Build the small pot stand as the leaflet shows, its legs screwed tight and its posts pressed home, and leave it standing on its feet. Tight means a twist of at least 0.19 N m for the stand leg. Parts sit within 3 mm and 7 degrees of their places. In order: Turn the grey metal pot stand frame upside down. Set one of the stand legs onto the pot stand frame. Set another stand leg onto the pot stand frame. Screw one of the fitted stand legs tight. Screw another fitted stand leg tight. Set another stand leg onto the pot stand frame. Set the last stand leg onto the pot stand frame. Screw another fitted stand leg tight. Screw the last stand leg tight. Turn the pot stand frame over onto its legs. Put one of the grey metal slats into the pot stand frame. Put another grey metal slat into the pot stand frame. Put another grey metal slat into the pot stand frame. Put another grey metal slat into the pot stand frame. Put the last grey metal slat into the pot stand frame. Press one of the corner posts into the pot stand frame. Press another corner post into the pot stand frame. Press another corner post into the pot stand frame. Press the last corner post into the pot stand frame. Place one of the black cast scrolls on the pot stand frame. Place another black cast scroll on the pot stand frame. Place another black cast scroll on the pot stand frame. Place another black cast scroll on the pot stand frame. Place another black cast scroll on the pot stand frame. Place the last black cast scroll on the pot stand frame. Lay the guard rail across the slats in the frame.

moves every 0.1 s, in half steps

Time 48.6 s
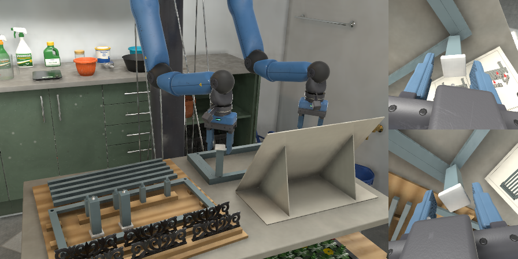C522 R521634532501600500596499472055e468586590 L605632566499600501596501472055e563579632

R500498500500436500460 L500500500500436500460
R500500500500478500460 L500500500500480500460
R500500500500498500460 L500500500499498498460
R498500501500500500466 L498500501500500500466
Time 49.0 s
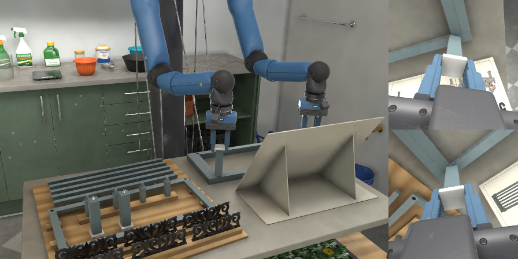C522 R522634532501600500600499491033e468586590 L605632566499600501600501490033e563580633

hold
hold
hold
R498500501500548500500 L498500501500548500500
R498500501500596500500 L498500501500596500500
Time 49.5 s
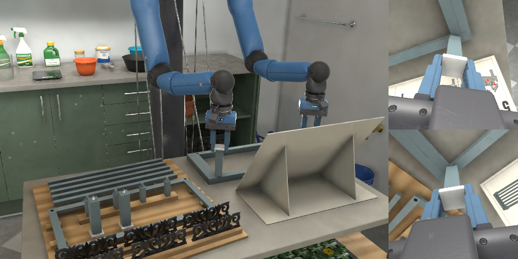C522 R522634532501600500597499476033e468586590 L605632566499600501597501476033e563580633

R498500501500610500500 L498500501500610500500
R497500500500612500500 L498500501500610500500
R499500498500612500500 L498500501500612500500
R499500498500610500500 L500500500500612500500
